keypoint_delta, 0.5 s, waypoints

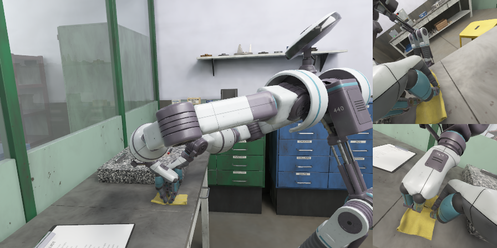R -87 540 1134, -1 98 -22, -99 3 16, 0, tips 22 48 153, 26 69 155, 9 56 78. L -100 541 1068, 0 100 -4, -98 1 19, 0, tips 22 -47 152, 25 -68 153, 9 -56 79. Camera 1401, -1 19 98, 100 4 0

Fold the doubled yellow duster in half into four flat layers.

R503491499503499498495499501t501514495i502487495m500500500 L504489498493500500502500499t501493498i500506498m500501501
